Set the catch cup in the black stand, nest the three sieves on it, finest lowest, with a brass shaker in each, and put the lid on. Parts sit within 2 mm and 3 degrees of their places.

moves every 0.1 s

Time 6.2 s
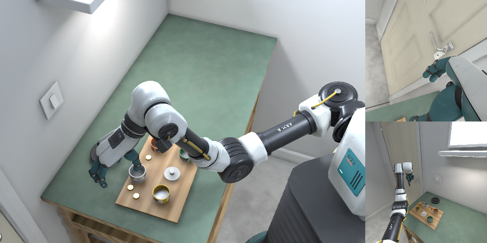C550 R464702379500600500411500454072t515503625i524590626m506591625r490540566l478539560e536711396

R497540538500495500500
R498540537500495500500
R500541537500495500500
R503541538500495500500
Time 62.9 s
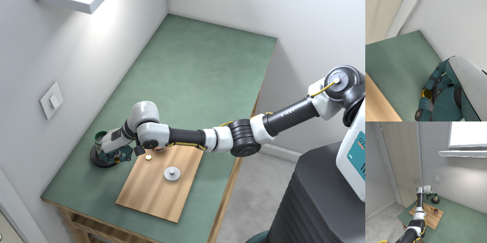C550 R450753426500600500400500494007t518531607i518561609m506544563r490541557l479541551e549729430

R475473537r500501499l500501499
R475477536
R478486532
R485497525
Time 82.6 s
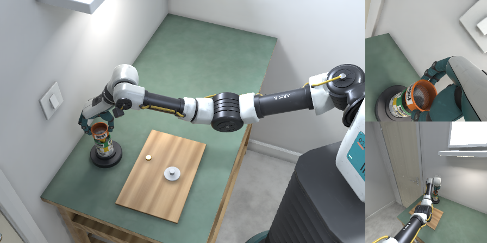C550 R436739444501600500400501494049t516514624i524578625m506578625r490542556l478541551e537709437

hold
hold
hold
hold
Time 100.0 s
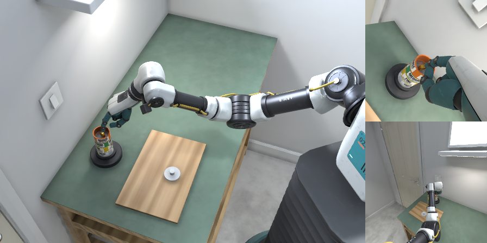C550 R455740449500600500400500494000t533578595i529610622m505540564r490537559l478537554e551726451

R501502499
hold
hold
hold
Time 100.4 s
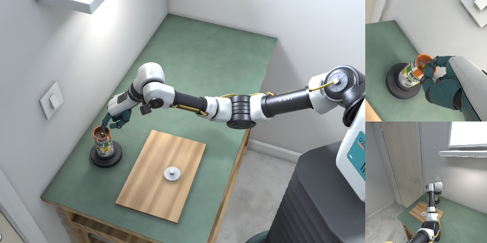C550 R455741449500600500400500494000t533578595i529610622m505540564r490537559l478537554e551726451

R502499499
R501500499
R501501499
R501500499
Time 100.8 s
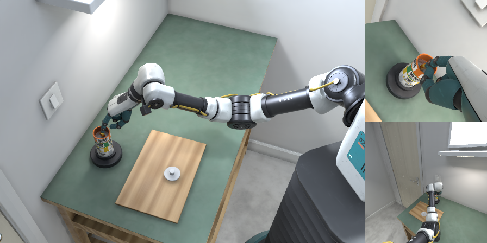C550 R455741449500600500400500494000t533578595i529610622m505540564r490537559l478537554e551726451

hold
Ri500500499
R501499499
R500499498
R499498497i500499500
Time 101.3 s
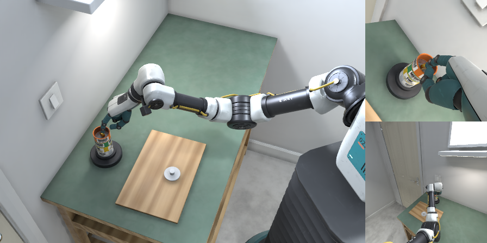C550 R454741449500600500400500494000t533578595i529610621m505540564r490537559l478537554e551726451

R499498497i500498501
R499498497
R500499497
R500499497
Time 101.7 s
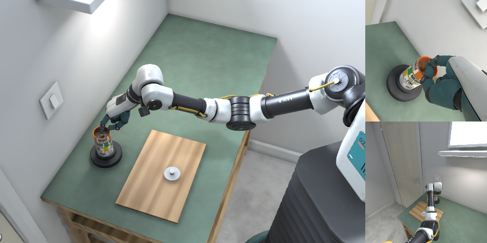C550 R453741448500600500400500494000t533578595i529609621m505540564r490537559l478537554e550726450

R499499497
Ri500499501
R500498498
Ri500501500
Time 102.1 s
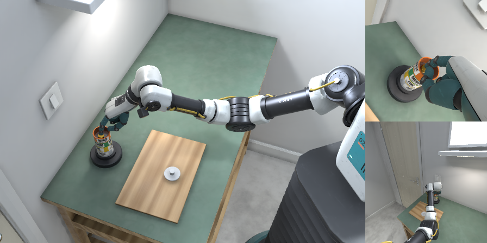C550 R453742447500600500400500494000t533578595i529609622m505540564r490537559l478537554e549726449

hold
hold
R503494501
R505491502
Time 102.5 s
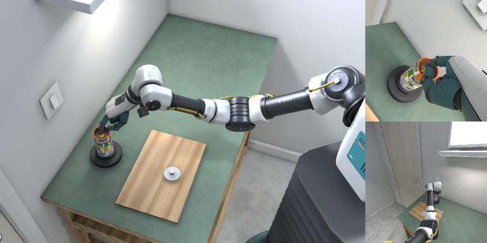C550 R453740448500600500400500494000t533578595i529610621m505540564r490537559l478537554e549725449

R506489504
R505490503
R503493502
R502496500
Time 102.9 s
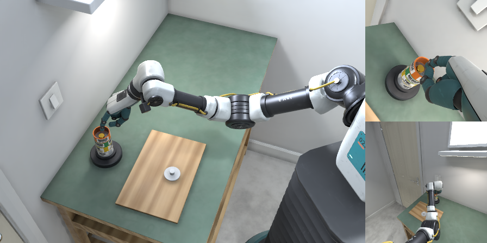C550 R454738449500600500400500494000t533578595i529610621m505540564r490537559l478537554e550725451

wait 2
R498503499
R495508498
R496511498
R499509499
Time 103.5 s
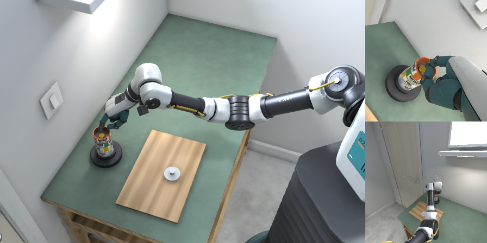C550 R453741449500600500400500494000t533578595i529610621m505540564r490537559l478537554e549725449

R501505499
hold
hold
hold
R501500499
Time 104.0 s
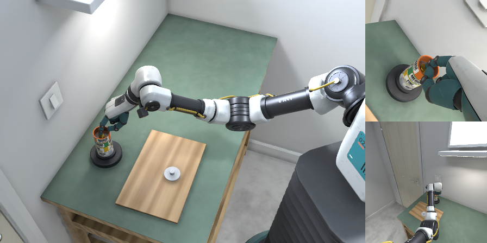C550 R452743448500600500400500494000t533578595i529610621m505540564r490537559l478537554e550726449

R501502500
R502503500
hold
R502499499
R501499499
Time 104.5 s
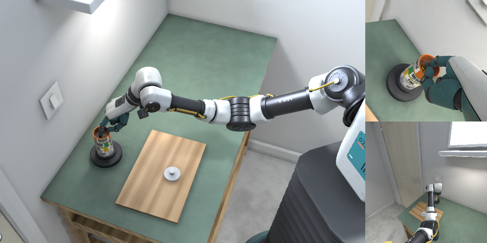C550 R452744449500600500400500494000t533578595i529610621m505540564r490537559l478537554e550726449

R501500500i500499500
R502499502
R503499503
hold
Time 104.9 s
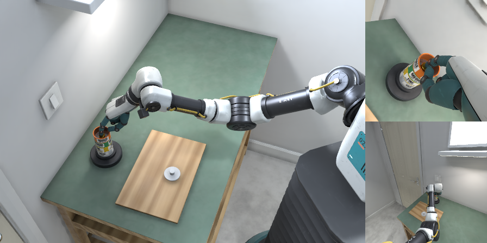C550 R453744449500600500400500494000t533578595i529611621m505540564r490537559l478537554e550726450

hold
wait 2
R501492499i499498501
R502486500
R502481500
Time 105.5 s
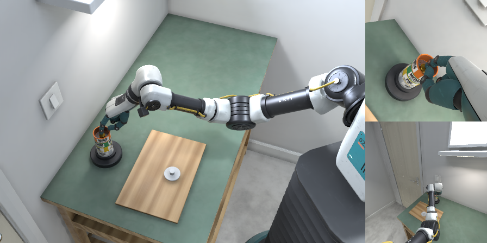C550 R453742450500600500400500494000t533578595i528609622m505540564r490537559l478537554e550725450

R502482500i500501500
R501487499
hold
hold
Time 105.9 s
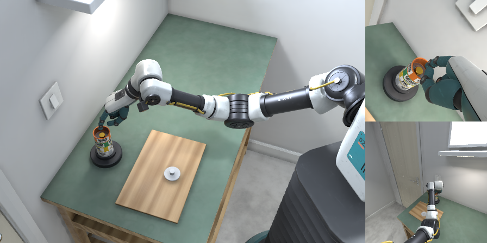C550 R453738450500600500400500494000t533578595i528610622m505540564r490537559l478537554e549724450

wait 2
Rt500498502m500500501
Rt499484516i499499501m500499512
Rt494457529i497497502m500510540r500501501l501501501
Rt489432528i496496503m500541557r500501503l501500502
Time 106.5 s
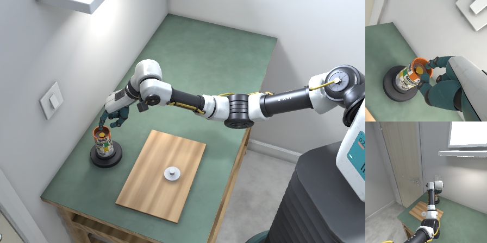C550 R453738450500600500400500494000t531562611i527609622m505539580r490537559l478537554e549724450

Rt486429513m501564546r500502506l501501504
Rt487449500i498498501m501556520
Rt492474495
Rm501510499
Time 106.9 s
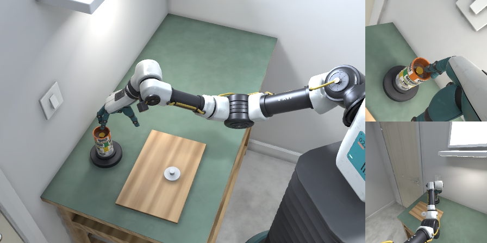C550 R453738450500600500400500494096t516491624i524605624m506603625r490539565l479538558e549724450

Rr500501501l500501501
hold
Rt500499500m500501500
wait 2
R507493496t500515502i500492501m500492500
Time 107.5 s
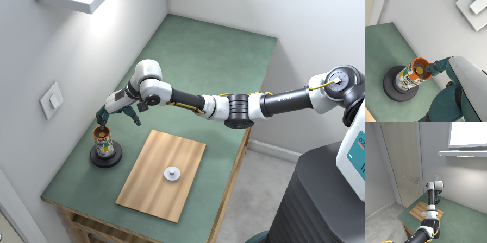C550 R453738450500600500400500494096t515488623i524606624m507606625r490540566l478539559e549724450

R513491492t500517502i500488501m500488500
R526497485500502500500t500515501i500487501m500488500
R536507477500503500500t500511500i500489500m500488500
R544512471500504500500t500511500i500489500m500488500
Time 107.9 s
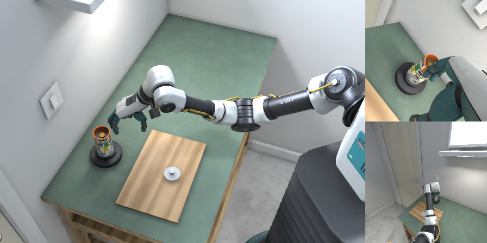C550 R464739443500600500400500497067t515507625i524589626m506590625r490540566l478539559e554730451

R546512469500505500500t500513500i500490500m500488500
R548514468500506499500t500511500i500489500m500488500
R548515469500506499500t500509500i500488500m500488500
R549517470500506499500t500504500i500492500m500492500
